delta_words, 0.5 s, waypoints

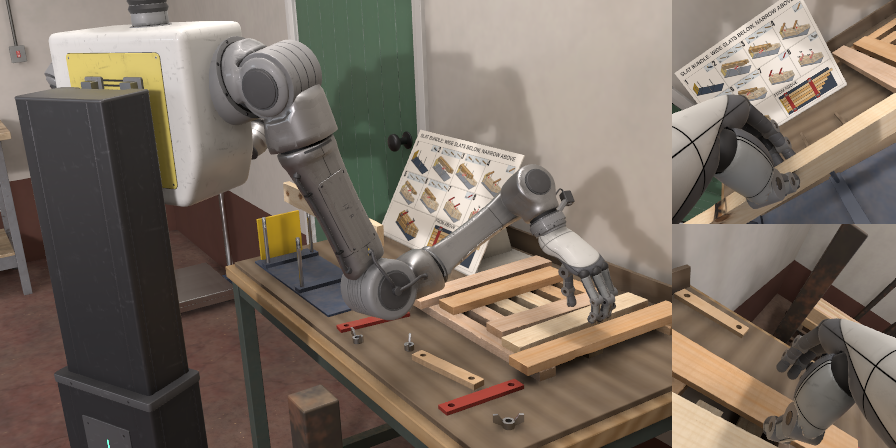R 406 610 1304, 10 99 6, 49 0 -87, 54, tips 13 15 134, 25 86 136, 6 86 135, -11 86 131. L -60 512 1758, 5 99 -10, -89 0 -46, 12, tips 16 -35 133, 24 -64 136, 6 -64 135, -11 -63 131. Base. Camera 716, -2 31 95, 100 8 0

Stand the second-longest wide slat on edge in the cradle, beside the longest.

R right 3 down 12 near 3 cw 2 tipleft 1 open 1t500500500i500500500m500501500r500500500 L left 1 up 1 near 1 tipaway 0 close 12t499477491i498515494m500505498r500504498 B500500500
